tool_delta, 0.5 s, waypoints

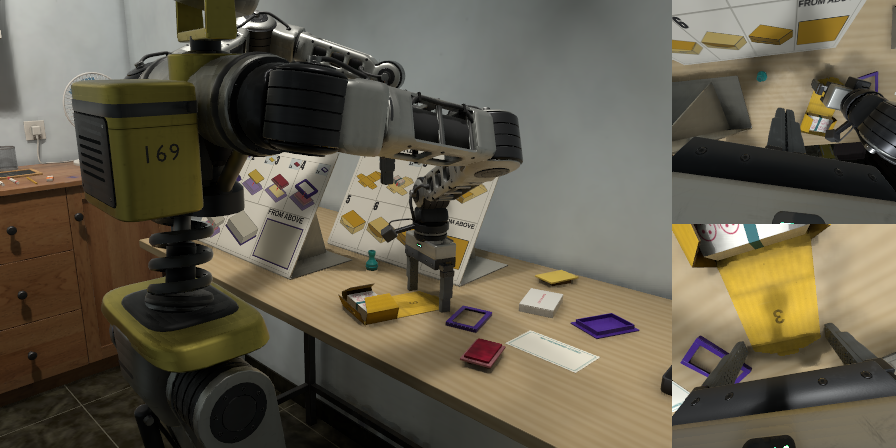R 180 447 1069, 0 100 0, -40 0 92, 108. L 106 236 1196, 0 100 0, 40 0 -92, 1. Base. Camera 461, 0 27 96, 100 1 0

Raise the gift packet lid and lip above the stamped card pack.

R500500503 L500500500500500500505 B500500500
